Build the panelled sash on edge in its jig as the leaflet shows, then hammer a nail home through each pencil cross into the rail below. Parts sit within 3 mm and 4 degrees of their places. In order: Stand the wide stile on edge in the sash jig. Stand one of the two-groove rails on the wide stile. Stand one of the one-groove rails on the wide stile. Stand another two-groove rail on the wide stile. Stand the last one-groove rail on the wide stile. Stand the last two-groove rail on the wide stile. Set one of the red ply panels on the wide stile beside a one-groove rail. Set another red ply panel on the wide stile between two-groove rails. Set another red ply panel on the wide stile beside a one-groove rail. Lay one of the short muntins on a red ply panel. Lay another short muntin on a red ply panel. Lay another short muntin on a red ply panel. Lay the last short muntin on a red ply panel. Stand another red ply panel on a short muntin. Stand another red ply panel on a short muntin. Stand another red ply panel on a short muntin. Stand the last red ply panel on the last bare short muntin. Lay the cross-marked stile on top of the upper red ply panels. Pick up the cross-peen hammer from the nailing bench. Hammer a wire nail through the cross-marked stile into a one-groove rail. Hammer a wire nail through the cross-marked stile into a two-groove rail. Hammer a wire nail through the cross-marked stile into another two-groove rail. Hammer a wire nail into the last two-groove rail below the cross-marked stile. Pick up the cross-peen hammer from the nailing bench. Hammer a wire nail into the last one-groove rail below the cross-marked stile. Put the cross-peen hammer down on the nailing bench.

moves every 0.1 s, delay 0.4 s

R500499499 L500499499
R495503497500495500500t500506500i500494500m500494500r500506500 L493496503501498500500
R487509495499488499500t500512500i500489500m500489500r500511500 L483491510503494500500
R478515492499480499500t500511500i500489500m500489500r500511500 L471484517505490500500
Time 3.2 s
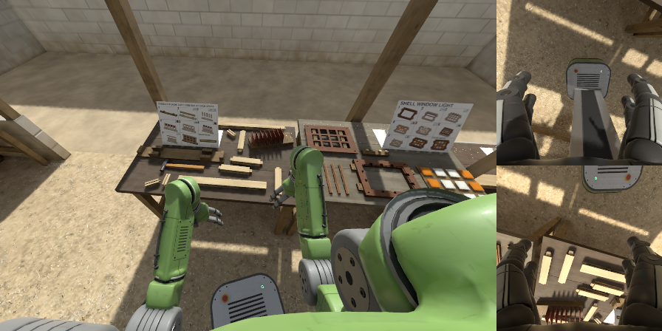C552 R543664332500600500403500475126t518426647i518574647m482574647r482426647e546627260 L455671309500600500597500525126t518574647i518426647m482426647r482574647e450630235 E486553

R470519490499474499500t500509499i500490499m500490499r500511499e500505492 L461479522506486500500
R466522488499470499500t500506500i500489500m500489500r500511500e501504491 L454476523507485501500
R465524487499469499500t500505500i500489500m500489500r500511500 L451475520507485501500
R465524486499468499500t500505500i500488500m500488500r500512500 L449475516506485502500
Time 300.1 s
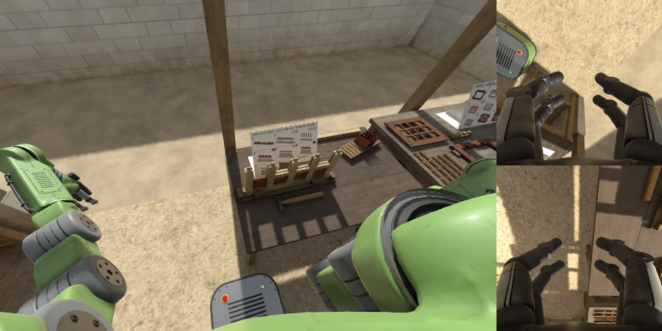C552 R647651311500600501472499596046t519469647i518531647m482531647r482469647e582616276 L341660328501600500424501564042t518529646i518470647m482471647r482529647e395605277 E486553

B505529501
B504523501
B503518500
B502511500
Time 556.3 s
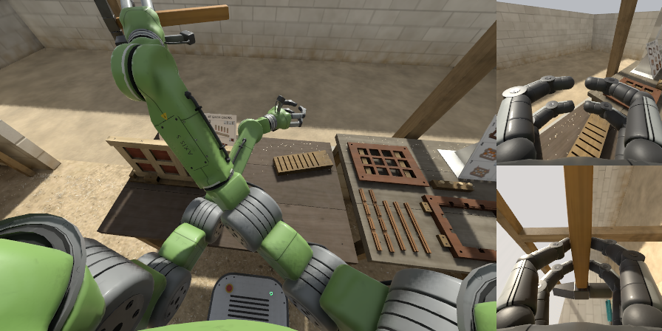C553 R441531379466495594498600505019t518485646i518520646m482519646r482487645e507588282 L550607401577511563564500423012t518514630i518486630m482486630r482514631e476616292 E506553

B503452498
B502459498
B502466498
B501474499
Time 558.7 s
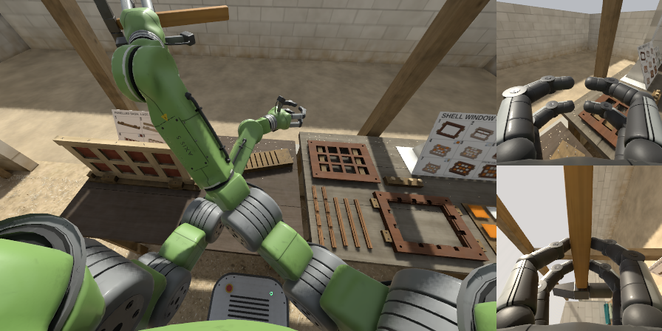C553 R441531379466495594498600505019t518485646i518520646m482518646r482487645e503589283 L550607401577511563564500423012t518514630i518486630m482486630r482514631e472617292 E506553

R502521498e500523501 L502521498e501523502
R502520498e500522502 L501522498e501522501
R501519498e500521501 L501521499e500522502
R501521498e500522501 L501522499e500522501
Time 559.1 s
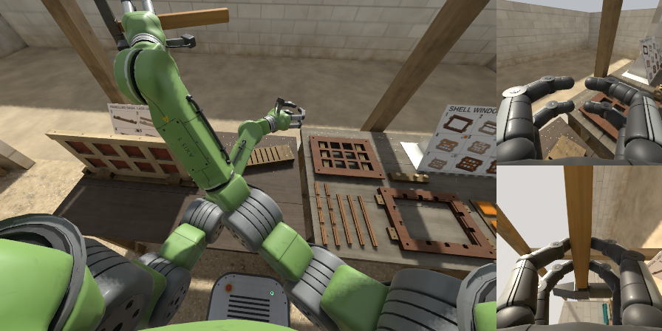C553 R441532379466495594498600505019t518485646i518520646m482518646r482487645e503590282 L550608401577511563564500423012t518514630i518486630m482486630r482514631e473618292 E506553

R501521498e500522501 L501521499e500522501
R501521498e500522501 L501522498e500522501
R501519498e500521501 L501521498e500522501
R501519498e500521501 L501520498e500522501
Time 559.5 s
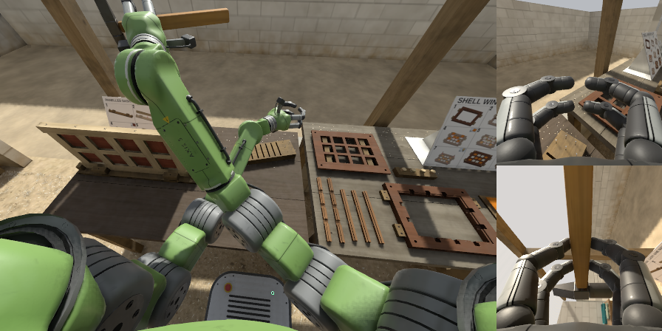C553 R441532379466495594498600505019t518485646i518520646m482518646r482487645e503590282 L550608402577511563564500423012t518514630i518486630m482486630r482514631e472618292 E506553

R502520498e500521501 L501520499e500522502
R502518498e500520502 L501518499e501521502
R501512499e499515503 L501513499e501517502
L501506498
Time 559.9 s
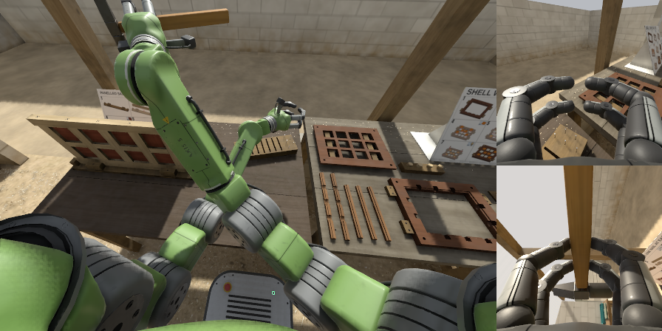C553 R441532379466495594498600505019t518485646i518520646m482518646r482487645e503590282 L550608401577511563564500423012t518514630i518486630m482486630r482514631e472618292 E506553

R501499498
R502497497 L501499498
hold
hold
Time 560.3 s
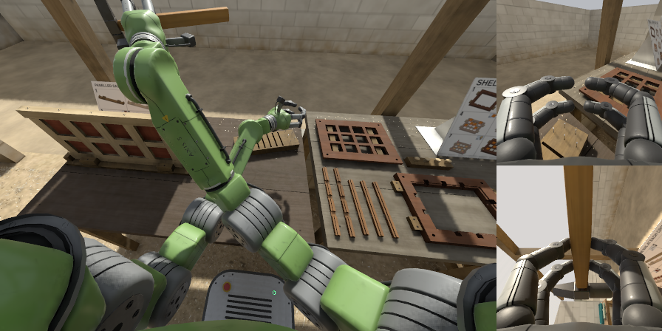C553 R441531379466495594498600505019t518485646i518520646m482519646r482487645e503588283 L550607402577511563564500423012t518514630i518486630m482486630r482514631e473616292 E506553

L501515499
L501531499
L501547499
L501553500
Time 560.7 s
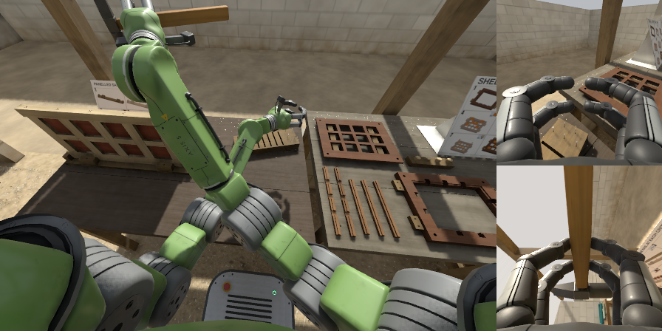C553 R441531379466495594498600505019t518485646i518520646m482518646r482487645e503588283 L550607401577510563564500423012t518514630i518486630m482486630r482514631e473616292 E506553

L500558500
L500555499
L500545499
L501531499
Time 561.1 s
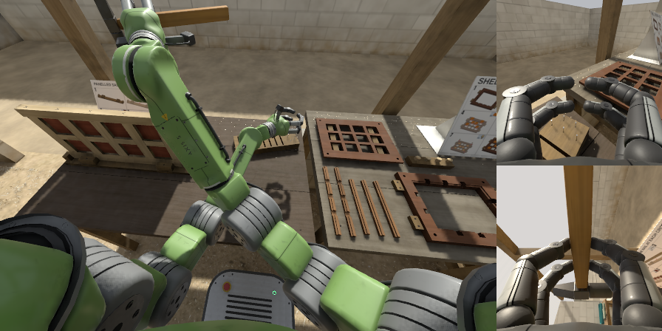C553 R441531379466495594498600505019t518485646i518520646m482518646r482487645e503588283 L551621402577511563563500423012t518514630i518486630m482486630r482514631e472622291 E506553

L501516499
hold
hold
hold
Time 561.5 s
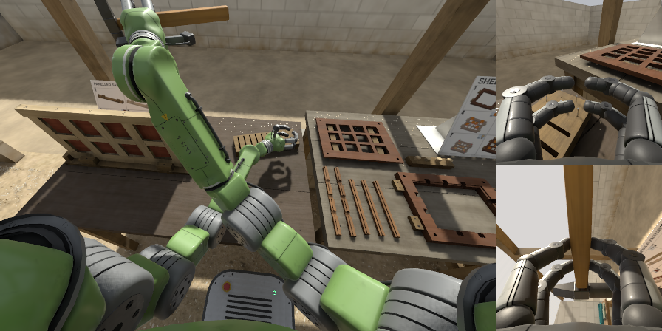C553 R441531379466495594498600505019t518485646i518520646m482518646r482487645e503588283 L551642402577510563563500423012t518514630i518486630m482486630r482514631e472628292 E506553

L504504501
L507507504
L508507505
L507505504
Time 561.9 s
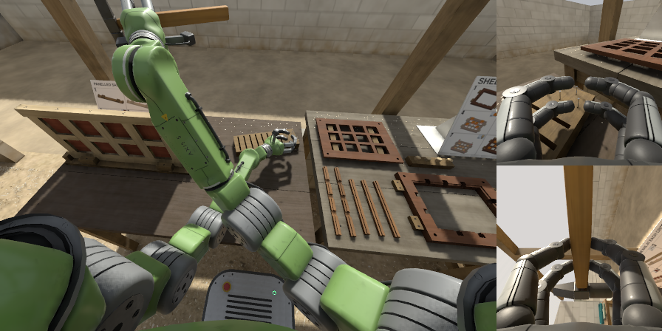C553 R441531379466495594498600505019t518485646i518520646m482518646r482487645e503588283 L551645402577510563564500423012t518514630i518486630m482486630r482514631e472629292 E506553

L506504503
L505503503
L503501502
L502500500
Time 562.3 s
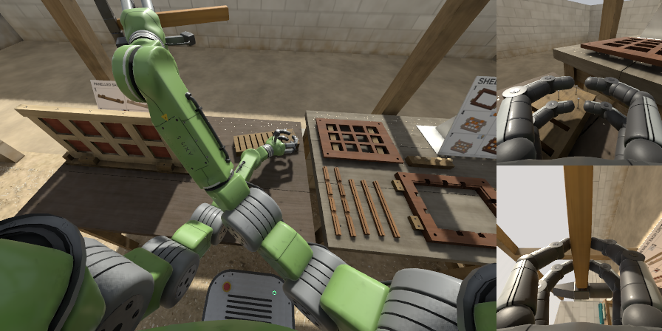C553 R441531379466495594498600505019t518485646i518520646m482518646r482487645e503588283 L553647404577510563563500423012t518514630i518486630m482486630r482514631e474628295 E506553

hold
hold
Lt500497500i500503500m500502500r500497500
Lt500494500i500505500m500505500r500495500
